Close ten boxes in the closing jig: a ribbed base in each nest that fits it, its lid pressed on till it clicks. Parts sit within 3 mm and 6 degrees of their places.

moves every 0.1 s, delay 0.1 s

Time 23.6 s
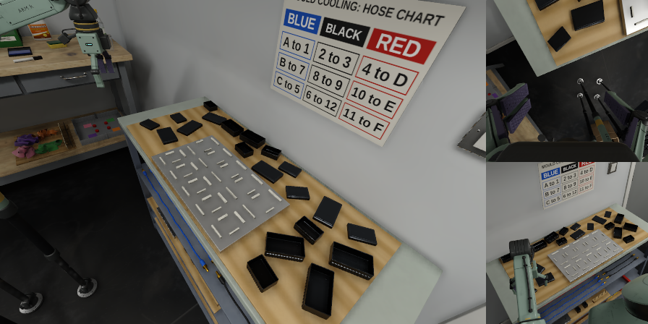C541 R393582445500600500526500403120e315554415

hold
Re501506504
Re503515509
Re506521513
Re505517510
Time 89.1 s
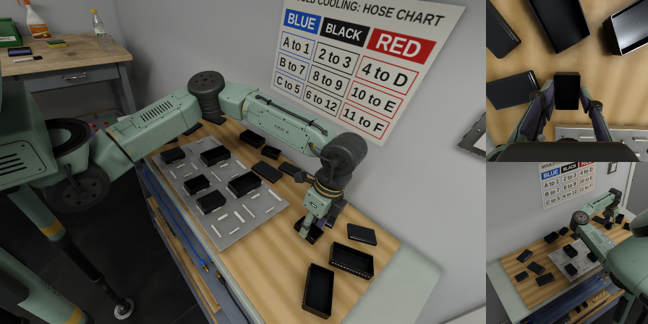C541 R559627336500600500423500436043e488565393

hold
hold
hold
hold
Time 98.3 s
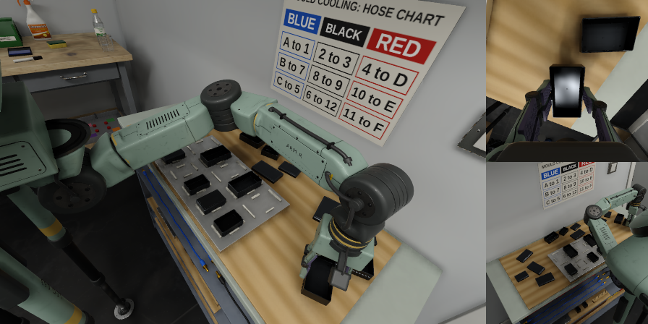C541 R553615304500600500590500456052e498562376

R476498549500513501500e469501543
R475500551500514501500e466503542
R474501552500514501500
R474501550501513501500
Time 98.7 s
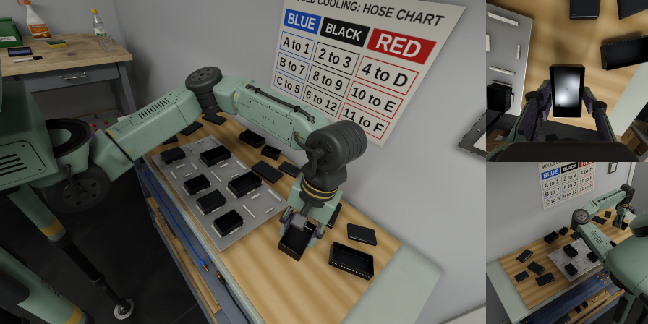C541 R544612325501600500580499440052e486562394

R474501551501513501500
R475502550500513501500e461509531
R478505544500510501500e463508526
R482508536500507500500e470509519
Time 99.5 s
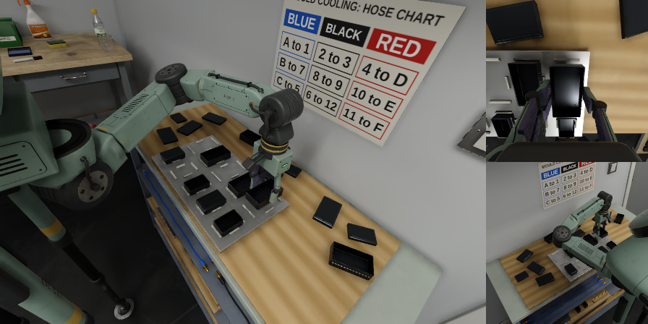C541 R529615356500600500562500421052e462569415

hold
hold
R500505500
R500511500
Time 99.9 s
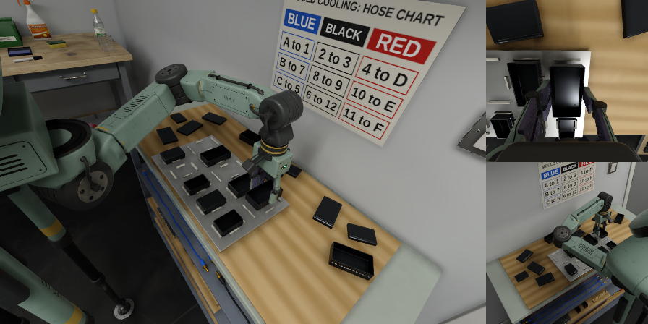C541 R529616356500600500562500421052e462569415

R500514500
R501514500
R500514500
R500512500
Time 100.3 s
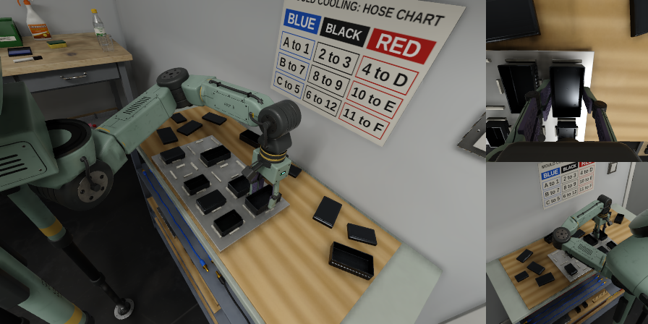C541 R529621356500600500562500421052e462572415

hold
R500503500
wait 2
R500503500500500500517
hold
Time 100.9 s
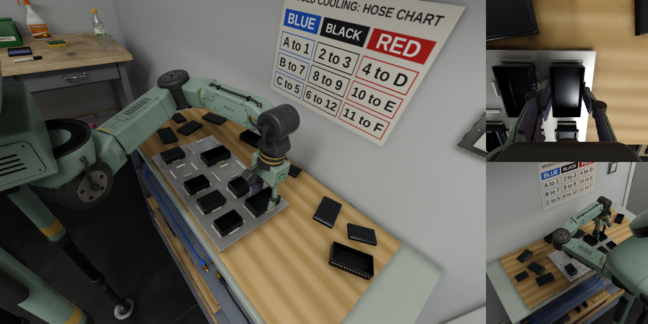C541 R529623356500600500562500421052e462574416

hold
hold
hold
hold
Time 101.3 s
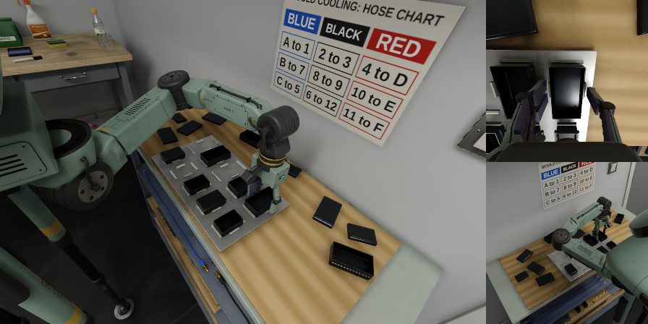C541 R529624356500600500562500421069e462574416

R500494500
R500485500
R510480500500499500500e506486494
R527480500500495501500
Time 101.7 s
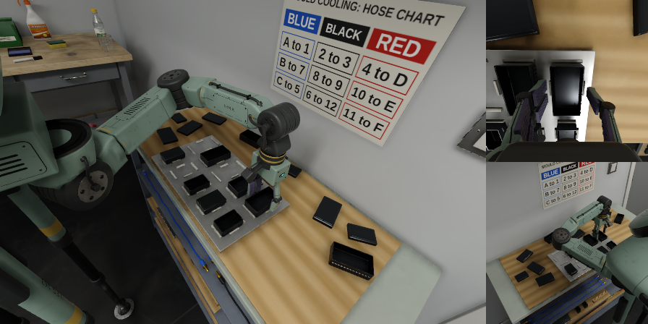C541 R529620356500600500562500421069e463571415

R541486499500492501500
R548493498500491500500
R551498498500491499500
R551500498500491499500
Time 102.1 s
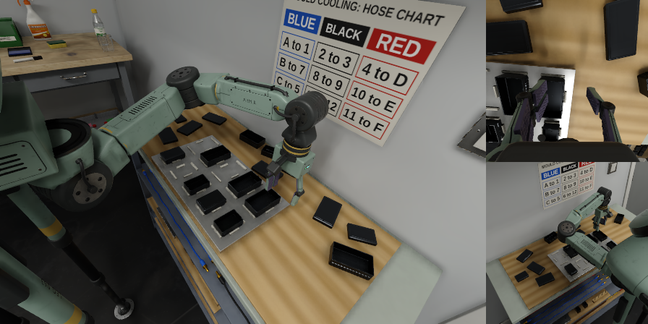C541 R544615355499600500569500428069e473569408

R552501499500490499500e534499471
R553502499501490499500e534499467
R548505499501492499500e531502468
R541509499501493499500
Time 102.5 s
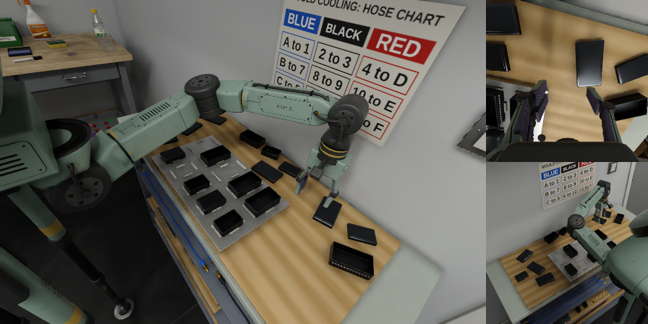C541 R566615354499600499578501438069e487569395

R528510500
R514508500500498499500
R504505500
R501504500
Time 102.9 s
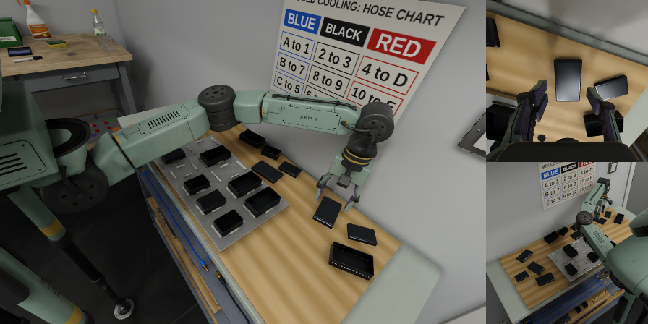C541 R578618354499600500582501443069e495571386

hold
hold
hold
R500506500500500499500
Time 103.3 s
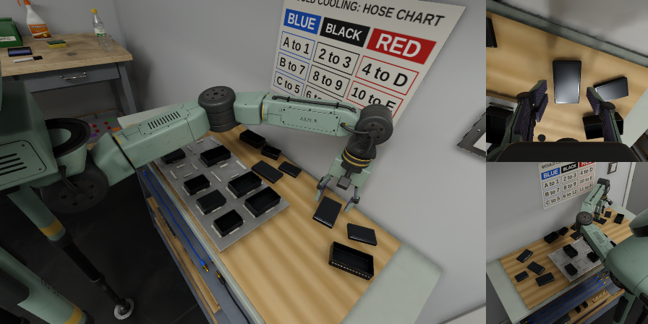C541 R578619354499600500582500443069e495572386

R500512500
R500518500
R500519500501500500500
R500517500
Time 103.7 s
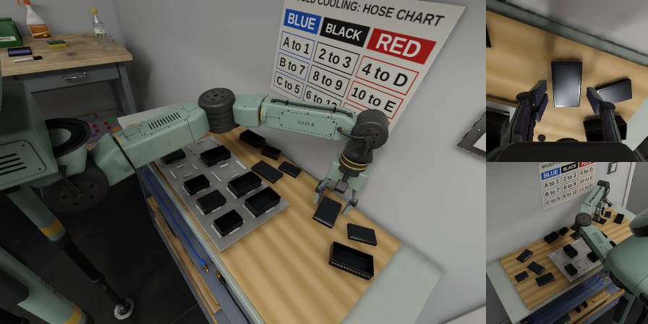C541 R578623354500600500582500443069e495574387

R500511500
R500506501
hold
hold
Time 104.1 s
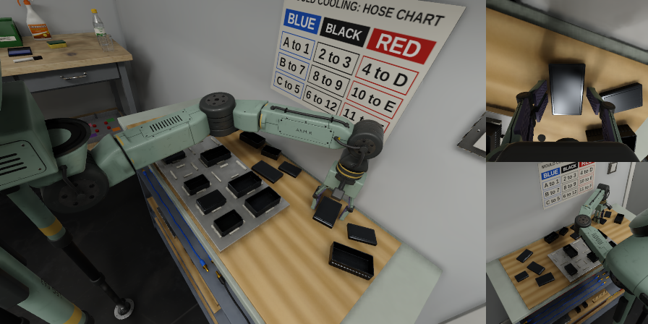C541 R578629354500600500582500443069e495577388

hold
R500500499500500500479
hold
R500500500
hold
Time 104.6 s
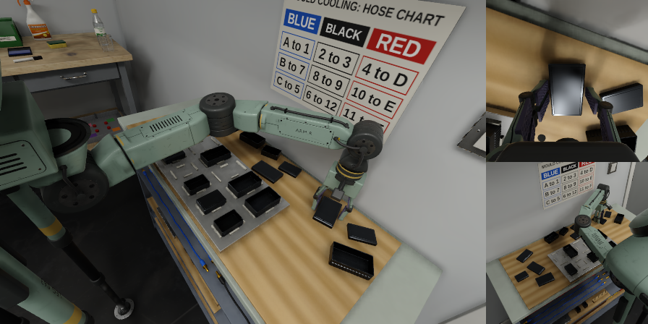C541 R578629354500600500582500443061e495577388

hold
hold
hold
hold
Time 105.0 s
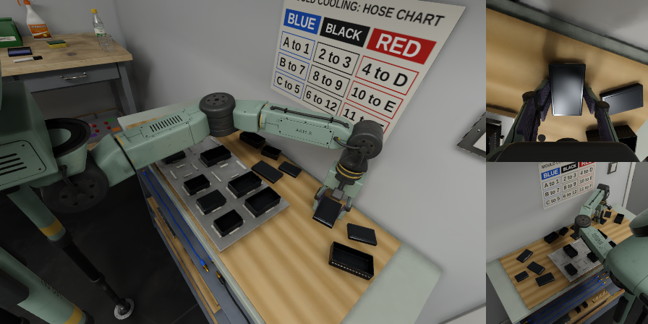C541 R578629354500600500582500443057e495577388

hold
hold
R500489500e499491498
R498477500e498485498
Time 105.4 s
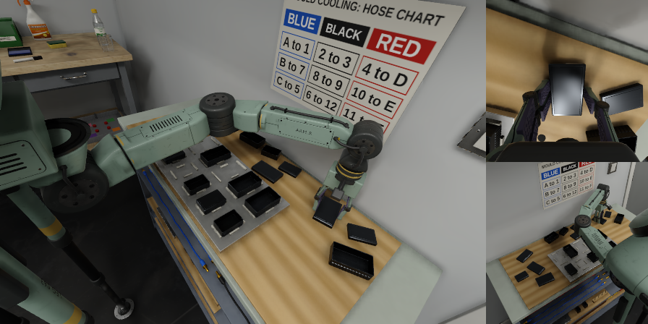C541 R578629354500600500582500443057e495577388

R488466500499503500500e492482505
R475465500499507500500e483482515
R461475501500509500500
R451488502500509501500
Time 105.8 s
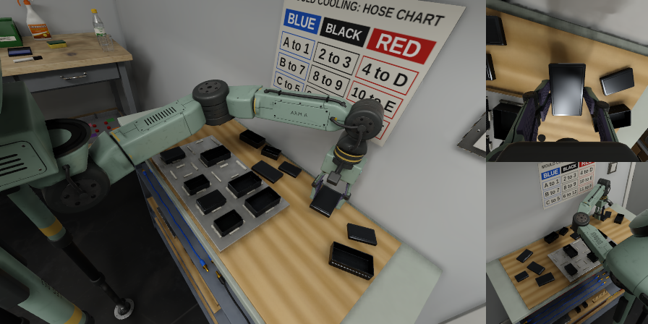C541 R571615354501600500578499438057e491570391

R447496502500509501500
R446499502500509501500e464498530
R444501501499509502500e463497527
R446501501499509502500e464500524
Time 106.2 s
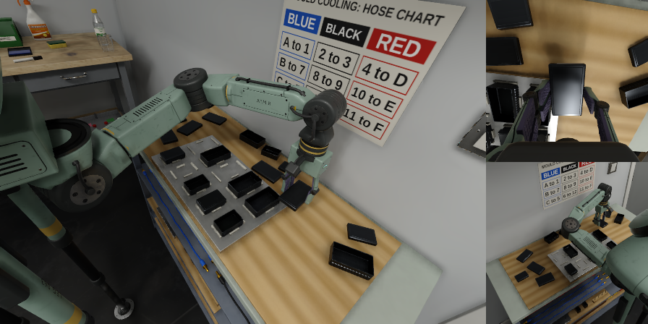C541 R549613355502600501569499428057e477568404

R452504501500508502500
R461506501500506501500
R476506500
R490505500
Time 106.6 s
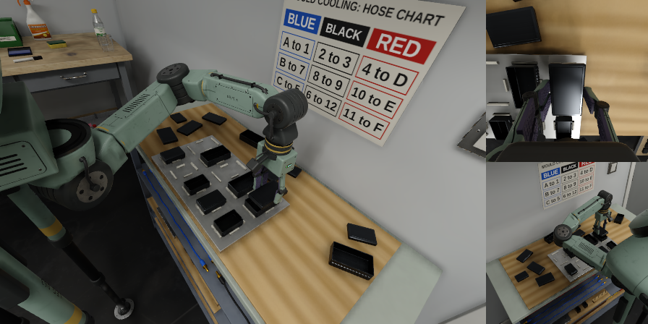C541 R530615356501600500562500421057e463568414

R498504499
hold
R500501500
hold
hold
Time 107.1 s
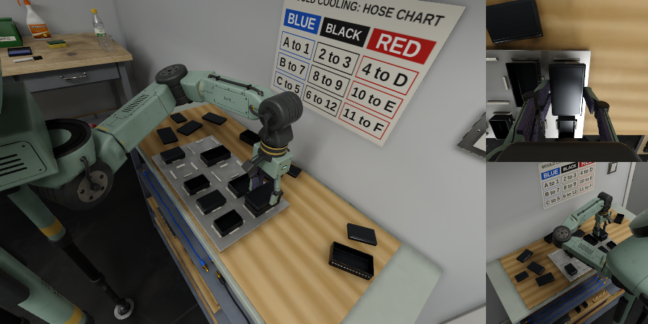C541 R529616356500600500562500421057e462569415

hold
R500503500
R500507500
R500510500
R500510500
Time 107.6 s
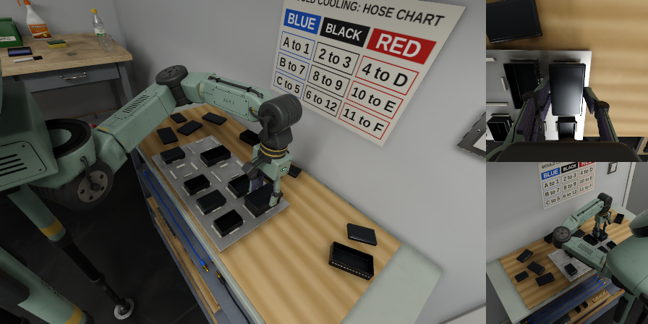C541 R529618356500600500562500421057e462570415

R500510500
R500510500
R500509500
R500509500
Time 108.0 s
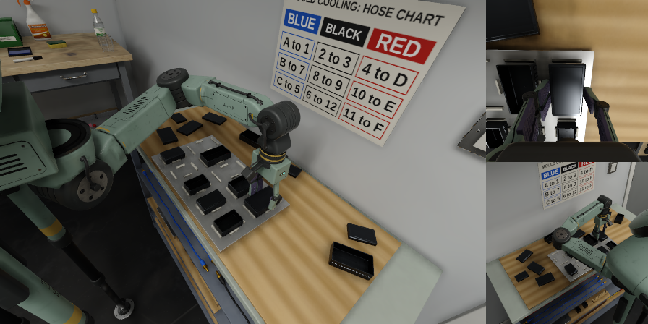C541 R529621356501600500562500421057e462572415

R500506500
R500503500
R500502500
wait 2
R500502500500500501515
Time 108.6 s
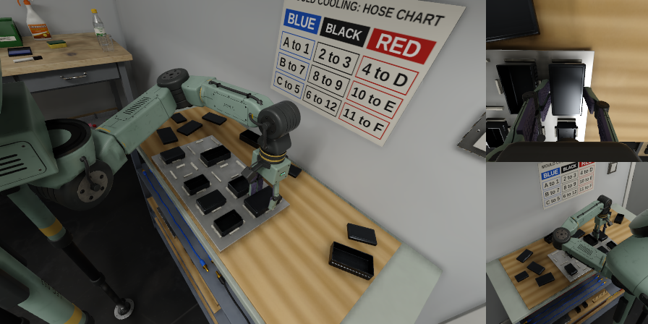C541 R529621356500600500562500421057e462573415

R500502500500500501509
hold
hold
R500495500e498495500
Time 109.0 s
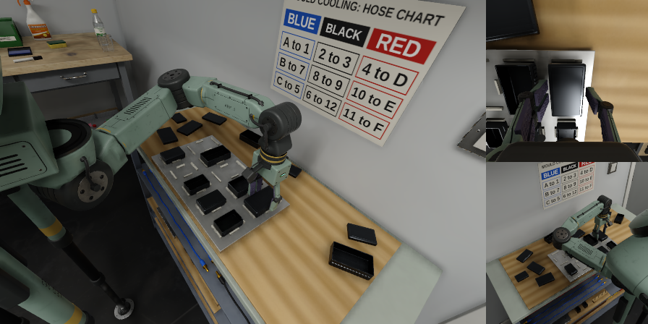C541 R529622356499600500562501421066e462573415

R502486500500501500500e499489498
R511482497500505500500
R525485493500511500500
R536492490500515500500
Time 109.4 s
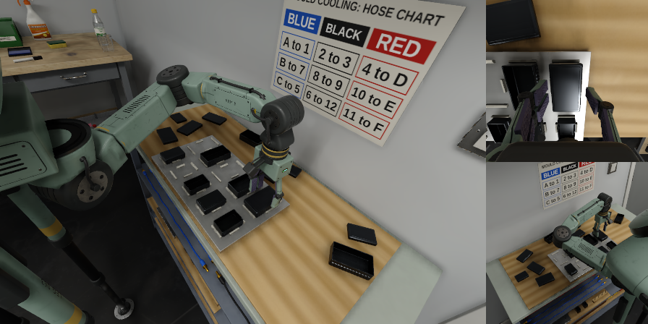C541 R531617356500600500559500420066e463570414

R541496489500517500500
R541499488500518499500
R541500488500517499500e530500477
R542501489500517499500
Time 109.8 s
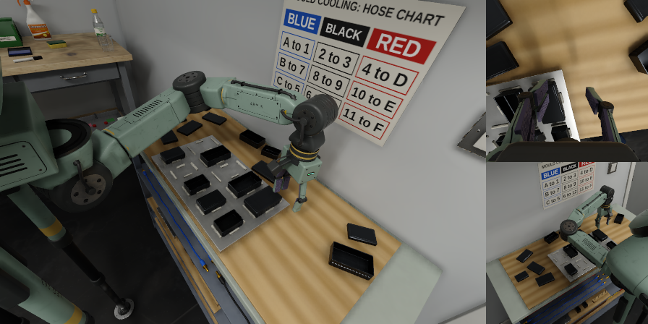C541 R547615351499600500539500408066e477571405

R542500489500517499500
R541501489500517499500
R542500488500518499500
R542500488501518499500
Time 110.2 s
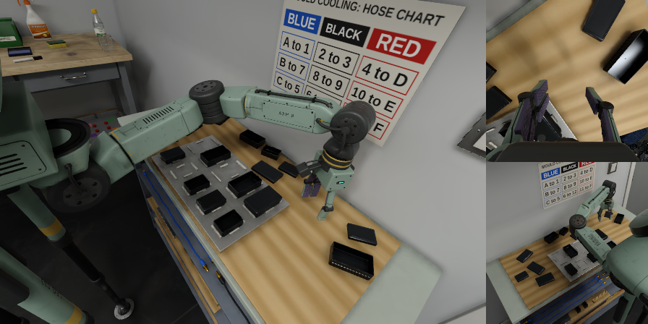C541 R564615345499600499514500401066e490572393

R542501488501517499500
R543502489500517499500e524498457
R543502489500517498500
R539503490501515498500
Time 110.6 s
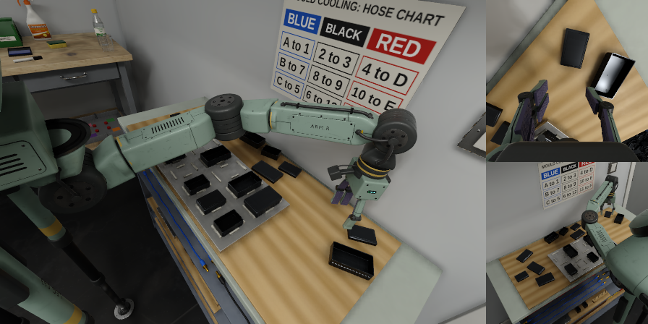C541 R582615340498600499488499401066e502572375

R534508490501512499500
R524510493501507499500
R512508497
R504505501
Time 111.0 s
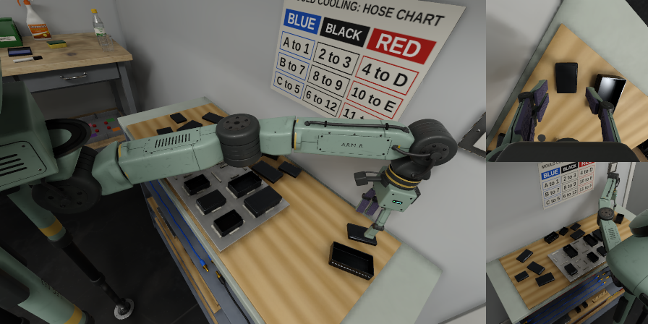C541 R595618335498600499471499404066e509574353

hold
R501502500500500499500
hold
R500500500
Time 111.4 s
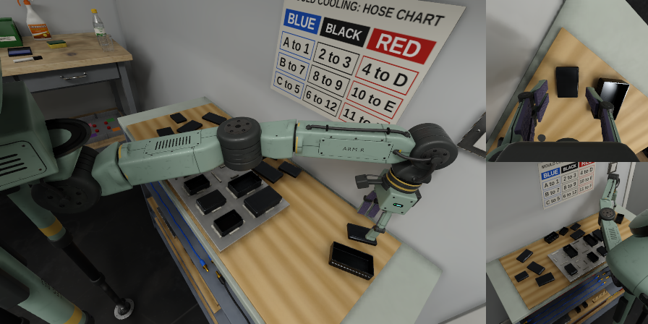C541 R596619336500600500471500404066e509574353

hold
hold
R500506499500499500493
R500512499500498500500
R500517500
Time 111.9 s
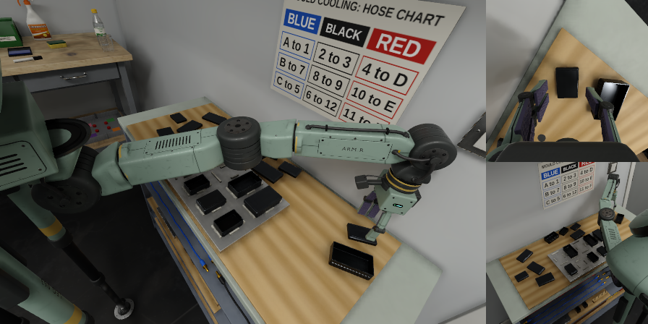C541 R596620336500600500472500404065e509575354

R500518500
R500517500
R501512500
hold
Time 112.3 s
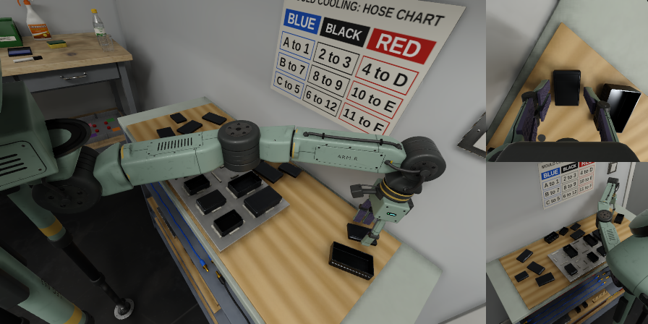C541 R596627335500600500473500404059e509579356

R500502500
hold
hold
R500500500500500500479
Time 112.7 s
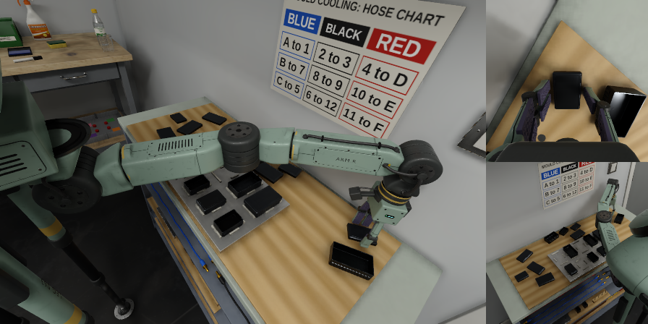C541 R597629336500600500473500404059e509579356

hold
hold
hold
hold
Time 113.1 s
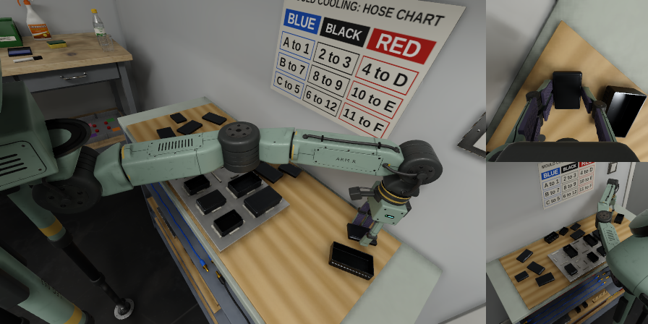C541 R597629336500600500473500404048e509579357

hold
hold
hold
hold
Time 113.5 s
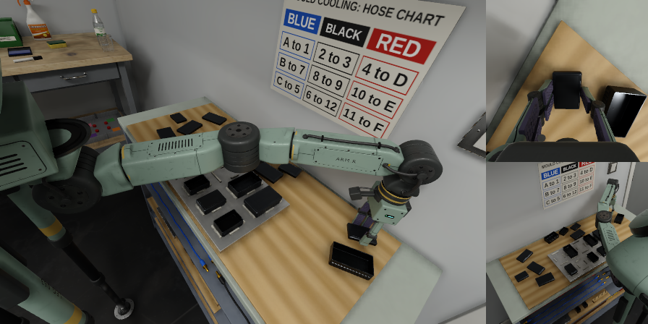C541 R597629336500600500473500404047e509579357

hold
R500489500
R498478500500499500500
R488469499500495500500e493482513
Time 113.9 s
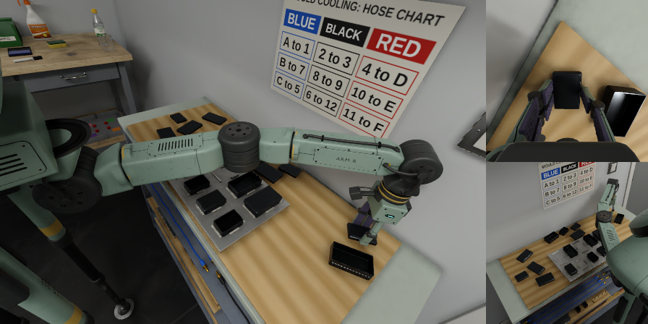C541 R597627336500600500473500404047e509579356

R476467500500490500500
R463475501500486500500
R452487500499484501500
R447497500499484501500e471495553
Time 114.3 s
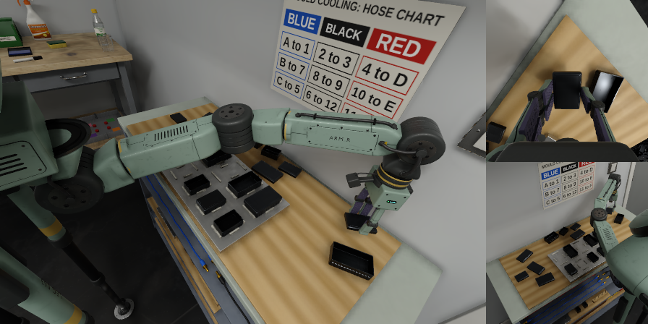C541 R588615336501600501485501401047e505572368

R447499501499485501500e472496545
R446500500499484502500e472498539
R446500500499484502500e473499534
R447501500499484502500e472497531
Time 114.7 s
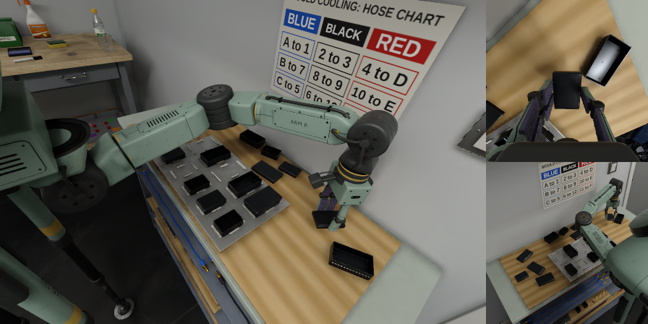C541 R565614336502600500508500400047e493570388

R446500500499484501500
R446501500500484501500
R446501500500484502500
R448500500499485502500
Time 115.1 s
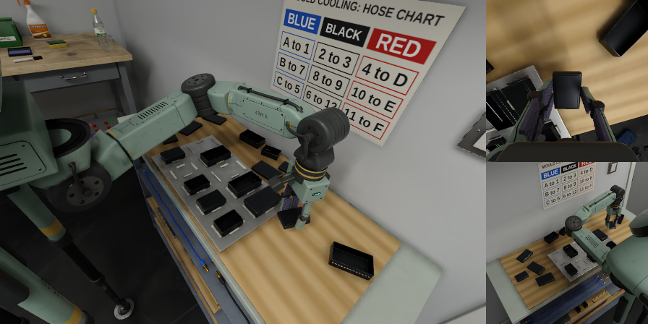C541 R543614336502600500531500405047e481569401

R447500499499484501500e470493519
R447501500500484501500
R448502500500485501500
R453504500499489501500
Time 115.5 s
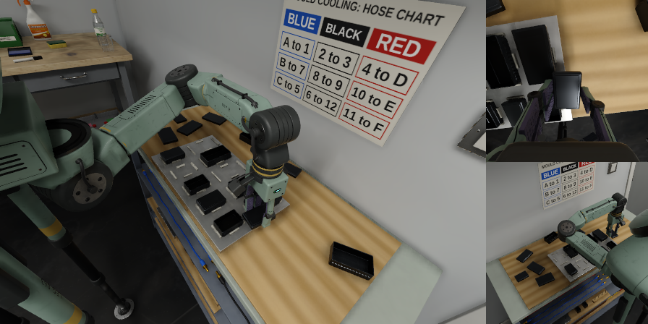C541 R518614337502600501554500416047e466566412

R462506500499493502500
R478506499
R491505499500499501500
R498503500
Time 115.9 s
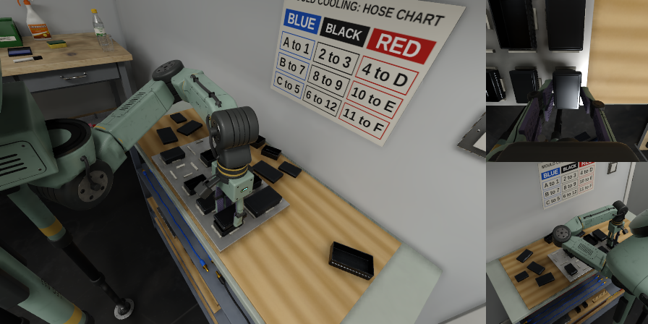C541 R505616337501600500561500421047e460567415

R500502500
R500501500
hold
hold
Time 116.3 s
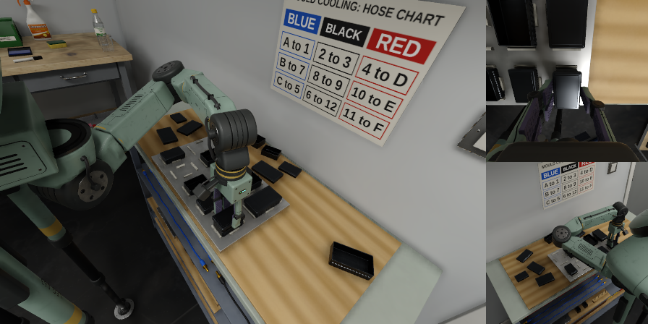C541 R505617337500600500562500421047e460567415

R500503500
R500506501
R500508501
R500510500
R500511500e500502500
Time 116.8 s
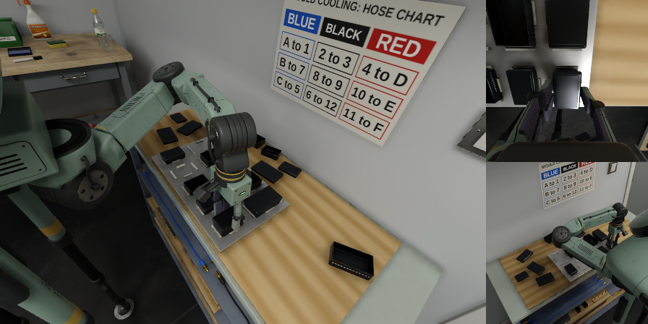C541 R505619337500600500561500421047e460568415

R500510500e499501501
R500508500
R500509500
R500506500
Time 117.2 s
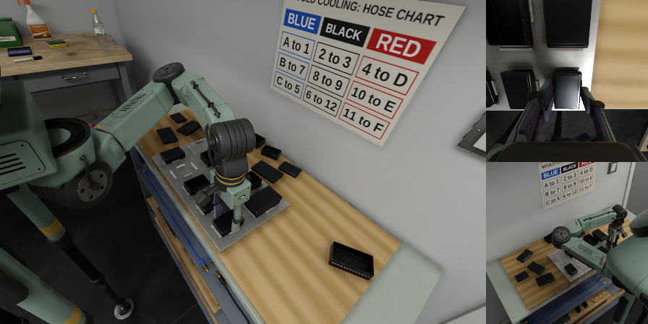C541 R505622337500600500562500421047e460569415

R500503500
R500502500
hold
hold
R500502500500500500517
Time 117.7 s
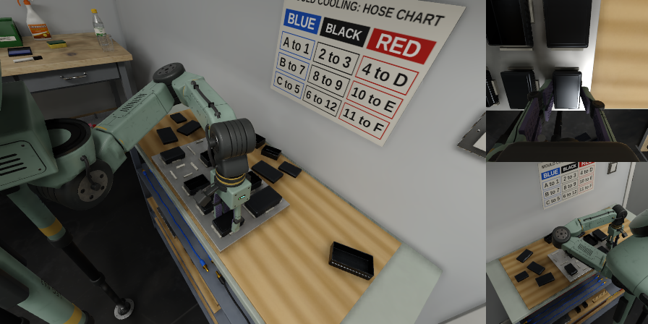C541 R505622337500600500562500421047e460569415

hold
hold
hold
hold
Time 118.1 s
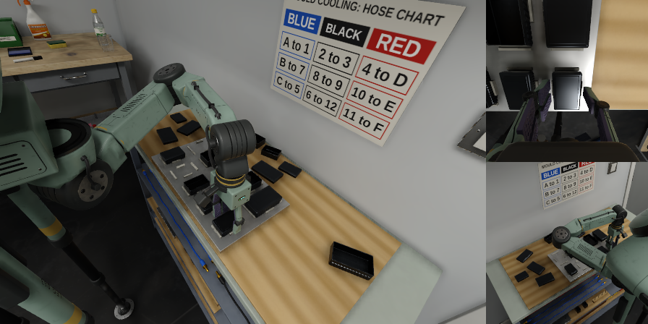C541 R505623337500600500561500421062e460569415

hold
R501494500
R503484499500501500500
R513480497500505500500
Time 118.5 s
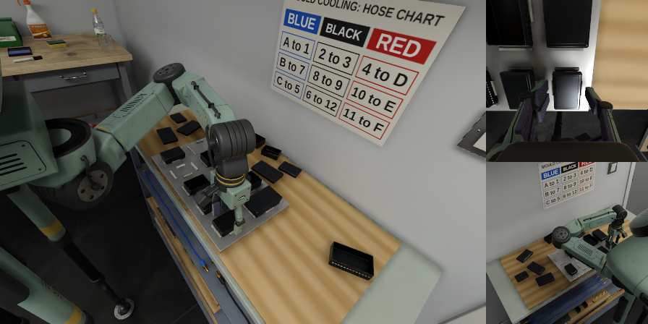C541 R505622337500600500562500421064e460569415

R528485493500512500500
R541492489500517500500
R546497488500519500500
R545499488500519500500e532502479
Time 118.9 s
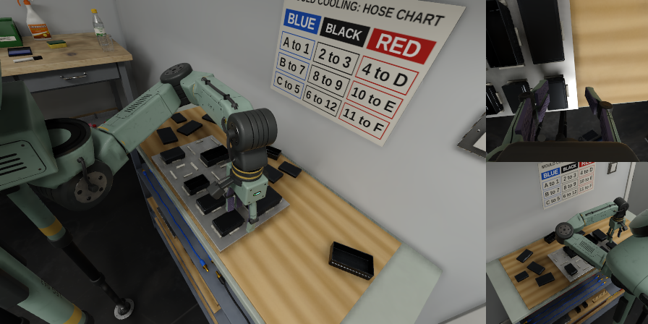C541 R516615334500600500549500413064e469568410

R546500488500519499500
R546500488500519499500
R546500488500519499500
R546501488500519499500
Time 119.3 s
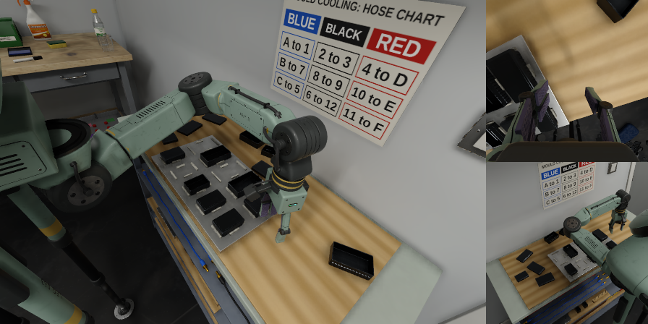C541 R535615329499600500523500403064e482569400

R546501488500519499500
R546500489501519499500e525501470
R547500488501519499500e524499467
R547501488500519498500e523501466
